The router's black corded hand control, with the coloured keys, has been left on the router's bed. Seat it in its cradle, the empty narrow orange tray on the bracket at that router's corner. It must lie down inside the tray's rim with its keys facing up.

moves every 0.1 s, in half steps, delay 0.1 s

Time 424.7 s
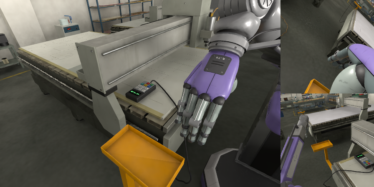C534 R534556306500600500436500423093t515490622i521603619m504605623r487605619l472601598e570518334

hold
R500498500t507504501i500503499m500501500
Rt534523501i501509496m500510498r500504498
Rt556553489i503523487m500522492r498514493l497504497
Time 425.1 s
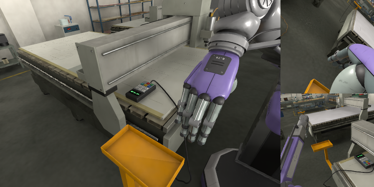C534 R534556306500600500436500423093t516491622i521604619m504605623r487605619l472601598e569518334

Rt551578469i505529479m500531485r497523486l494509493
Rt514586455i504526478m501534477r496529478l491515487
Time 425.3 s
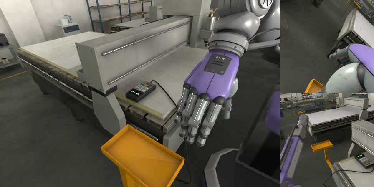C534 R534556306500600500436500423088t550512623i522614614m504616620r487611617l471602598e569518334

Rt485565462r497520483l492515485
R501500502t477535480m500510490
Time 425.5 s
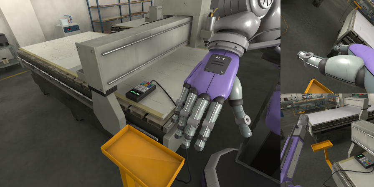C534 R534556306500600500436500423044t577581587i526637596m504644604r484634601l464614589e569518334

Rt487511495m500503496r499505494
Rt493504499l499501499
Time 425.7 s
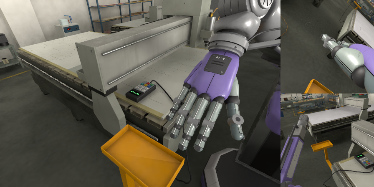C534 R534556306500600500436500423029t563600576i526640593m505649599r483638596l461620582e569518334

R496508515498504501500
R488520539498512501500
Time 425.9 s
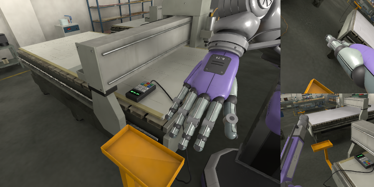C534 R533556306500600500436500423027t558603575i526640593m504650597r483641593l461620581e570518335

R479534562497518504500t501500500
R474546578496522504500t501500500
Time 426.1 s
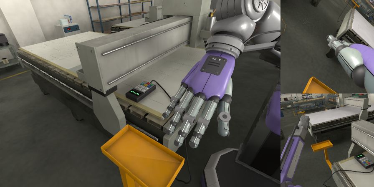C534 R532558309500600499433499426026t556604575i526640592m504650597r483641593l460620581e570520337

R471552586496526504500t499500500
R471552590496526504500
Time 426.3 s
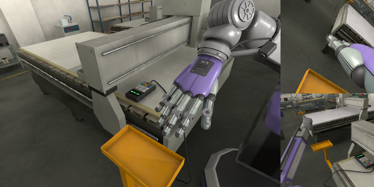C534 R530562317498600497427497431027t557603575i526640592m504650597r483641593l460620581e570524343

R471554595496526506500
R471554595498528505500
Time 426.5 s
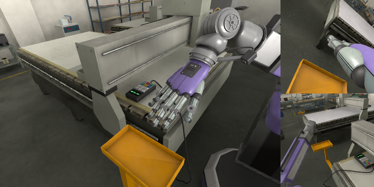C534 R526568326497600496421495439026t556604575i526640592m504650597r483641593l460620581e570530350

R472552592498528505500
R470552588497528508500
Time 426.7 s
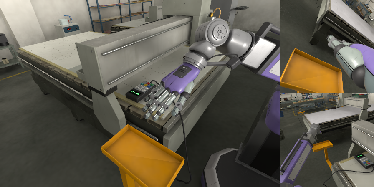C534 R523574336494600495416492447026t555604575i526640592m504650597r483641593l460620581e571535357

R471554590497528508500
R473556589499528507500
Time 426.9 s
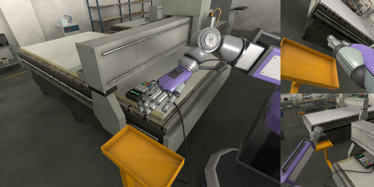C534 R520579346491599494411490456026t556604575i526640592m504650597r483641593l460620581e571541363

R474558591499528507500
R474556591499528507500
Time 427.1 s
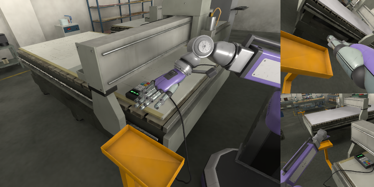C534 R517585355489599493407487465026t556604575i526640592m504650597r483641593l460620581e571546369

R472554592500528509500
R469554594500528509500
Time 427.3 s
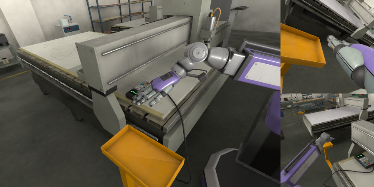C534 R514592365486599494405485475026t556604575i526640592m504650597r483641593l460620581e571552374

R469554594502528508500
R471554590502530508500
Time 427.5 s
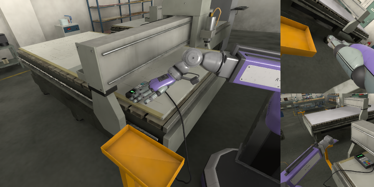C534 R510599377481598495403481487026t556604575i526640592m505650597r483641593l460620581e569560382

R473552589503530510500
R472550592503528510500
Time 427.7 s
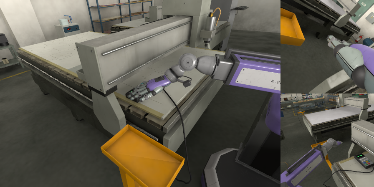C534 R508603384479598497402479495026t556604575i526640592m505650597r483641593l460620581e569563385

R472546592503528510500
R471544590503528510500
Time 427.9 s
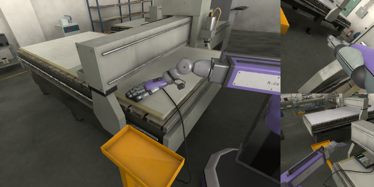C534 R505608394476597499403476504026t556604575i526640592m505650597r483641593l460620581e568568389

R475536580502524508500
R479530566504520507500
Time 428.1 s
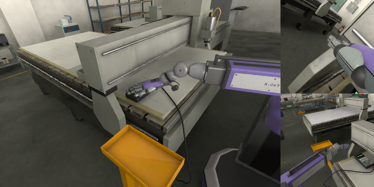C534 R502613404473596502405473514026t556604575i526640592m505650597r483641593l460620581e566573394

R486518543504514504500
R494506519
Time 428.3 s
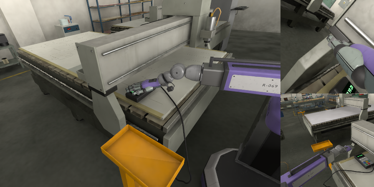C534 R499617411471596504407471521026t556604575i526640592m505650597r483641593l460620581e564576398

hold
hold
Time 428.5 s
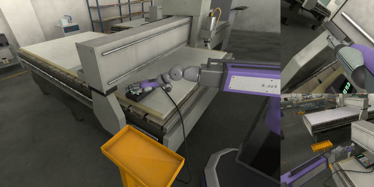C534 R498618414470595506408470523026t556604575i526640592m505650597r483641593l460620581e563577399

hold
hold
hold
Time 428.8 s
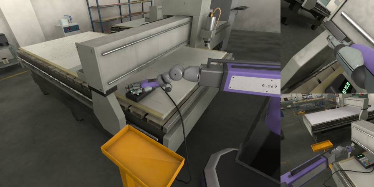C534 R499618414470595507408469523026t556604575i526640592m505650597r483641593l460620581e563577399

R501498497
hold
R499498498
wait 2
R499500503500502500500
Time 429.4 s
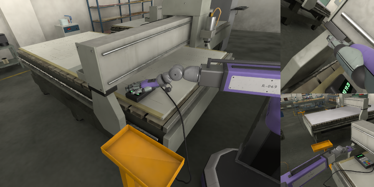C534 R498617414470595507408469523026t556604575i526640592m505650597r483641593l460620581e563577398

R494506519499506503500
R485512541501512506500
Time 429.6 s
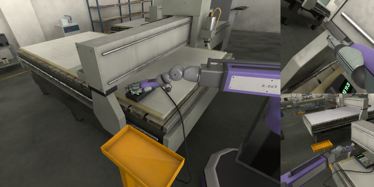C534 R498618414470595507408470524026t556604575i526640592m505650597r483641593l460620581e563577399

R478522560503518505500
R475530571504522507500
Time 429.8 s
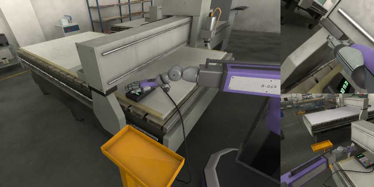C534 R497619418469595508409468527026t556604575i526640592m505650597r483641593l460620581e562579401

R471530577504524509500
R471530581506526508500
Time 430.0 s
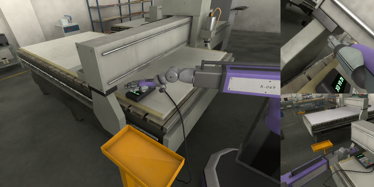C534 R494622425467594511412466534026t556604575i526640592m505650597r483641593l460620581e559582404

R469528582506526508500
R469528582506526508500
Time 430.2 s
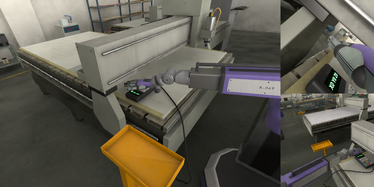C534 R491625434466593515417463541026t556604575i526640592m505650597r483641593l460620581e555586408

R472528579505524506500
R476524572505522506500
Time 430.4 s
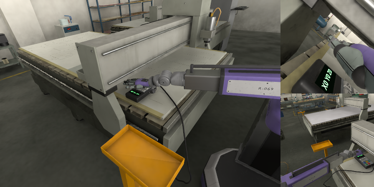C534 R487628443465592520422460548026t556604575i526640592m505650597r483641593l460620581e551590412

R478522560505520506500
R481516547506516504500
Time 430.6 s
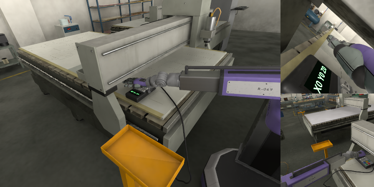C534 R485631451465591524427458553026t556604575i526640592m505650597r483641593l460620581e547594416

R488508526
R497502508503504501500
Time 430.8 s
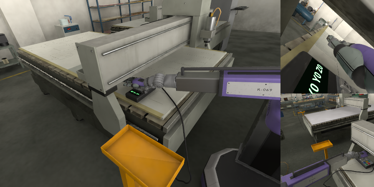C534 R483633457465590528431456557026t556604575i526640592m505650597r483641593l460620581e544596419

R502498499
hold
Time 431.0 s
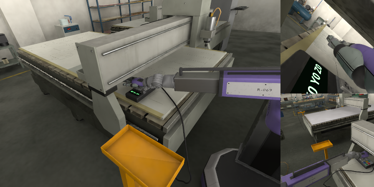C534 R482634458465589529432455557026t556604575i526640592m505650597r483641593l460620581e543597419

hold
Ri498489511m500487513r502492509
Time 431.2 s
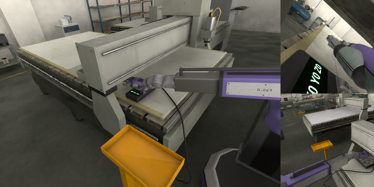C534 R482634458465589529432455558026t556604575i526640592m505650597r483641593l460620581e543597419

Ri497491510m499487513
Rm499486512r503487512
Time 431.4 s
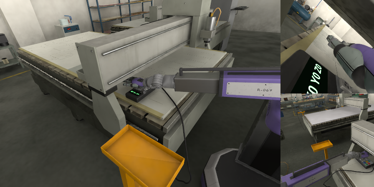C534 R482634458465589529432455557020t556604575i525635599m504643604r484637597l460620581e543597419

Ri498486510m499485511r501486511
Ri500486510m499484510r500486510
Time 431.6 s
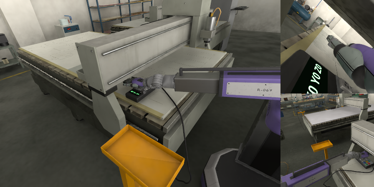C534 R482634458465589529432455557014t556604575i524631603m504635611r485630604l460620581e543597419

Ri500486509m499484509r500485509
Ri500487507m500483507r500484508
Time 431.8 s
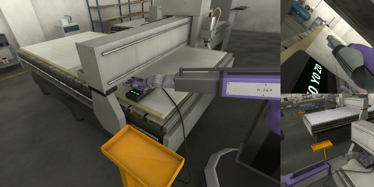C534 R482634458465589529432455557003t556604575i523620611m503624618r485621611l460620581e543597419

Ri499487506m500483506r501484507
Ri499487505m501482505r501483505
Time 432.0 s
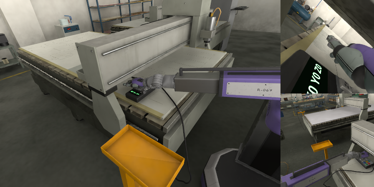C534 R482634458465589529432455557000t556603575i523612615m503614623r485610616l460620581e543597419

Ri499488504m501482503r501483504
Ri499489504m500483502r501483503
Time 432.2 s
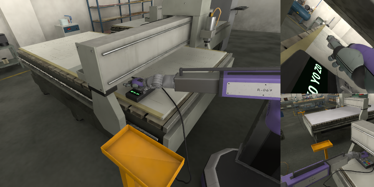C534 R482634458465589529432455557000t556603575i523604618m503602626r486600620l460620581e543597419

Ri499489503m500487500r501485501
Ri499488502m500490499r501490500
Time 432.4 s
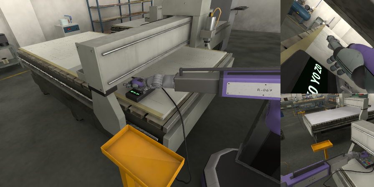C534 R482634458465589529432455557000t556603575i522597621m504591627r487589622l460620581e543597419

R504498498i499486502m500493499r501493499
R506498495i500488501m500494498r500494499
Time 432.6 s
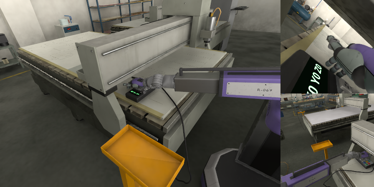C534 R482634458465589529432455557000t556604575i521589622m504585626r487582621l460620581e543597419

R508500494i500490501m500494498r500494498
R508500494m500495498
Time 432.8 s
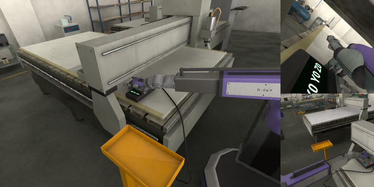C534 R483634457465589529432455557000t556604575i521581623m504581625r487579621l460620581e543597419

R508500494m500496498
R508498494
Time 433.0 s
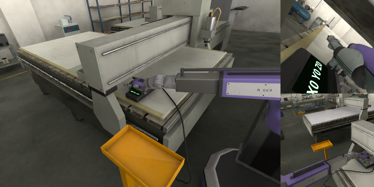C534 R484634457465589529432455557000t555604574i521577623m504578624r487576619l460620581e544597418

R520498486
R537498471
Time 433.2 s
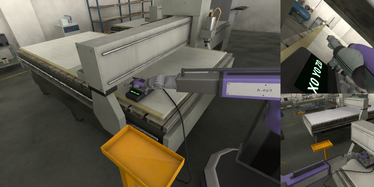C534 R484634456465589529432455557000t555604574i521577623m504577623r487576619l460620581e545597418

R551498459i500499500
R559496453i500497500
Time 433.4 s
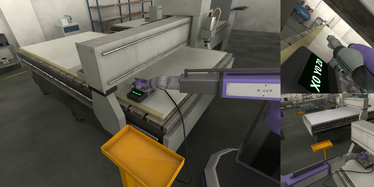C534 R489634453465589529432455557000t556604574i521578623m504576623r487576619l460620581e548597415

R561496452i499496499
R556496452i499496499r500499501
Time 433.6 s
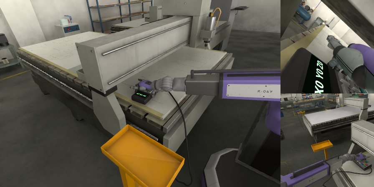C534 R495634448465589529432455557000t556604574i521576623m504576623r487576619l460620581e554597411

R549478464491502491500
R543446483479502475500i500501500r501498501
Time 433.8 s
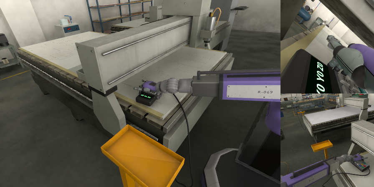C534 R501633443466589529432455558000t556604575i520574622m504576623r487576620l460620581e561597406

R543428492471500465500i501503501r501498500
R551432486468498462500r500497499
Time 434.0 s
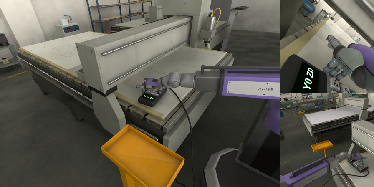C534 R506627442475595521428468562000t556604575i520574622m504576623r488576620l460620581e563589406

R555446484470498466500r500499499
R550460484475500472500r499501499
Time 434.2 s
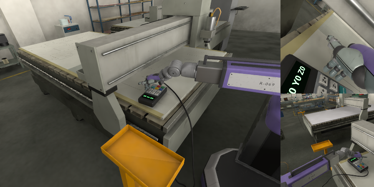C534 R512621440488599510425484564000t556604575i521576623m504576623r488574620l460620581e563577408

R538474488483500479500
R520488495492500488500
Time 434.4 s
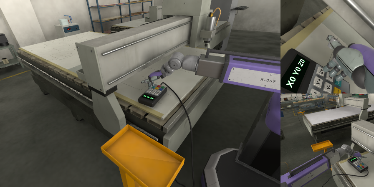C534 R517617438496600502424496565000t556604575i521576623m504576623r488574619l460620581e564570410

hold
hold
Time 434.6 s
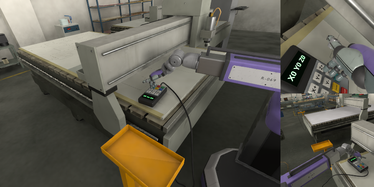C534 R518616437500600500424500564000t556604575i521576623m504576623r487575619l460620581e564568411

hold
hold
hold
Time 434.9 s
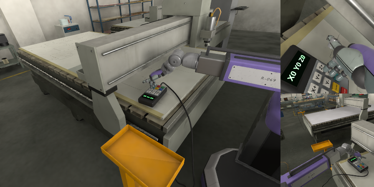C534 R518616438500600500424500565000t556604575i521576623m504576623r487575619l460620581e564568411

Rt504498500i500503499l500500499
Rt524479509i500518497m500510500r500505501
Rt529446525i500537489m500527496r500520499l502501499
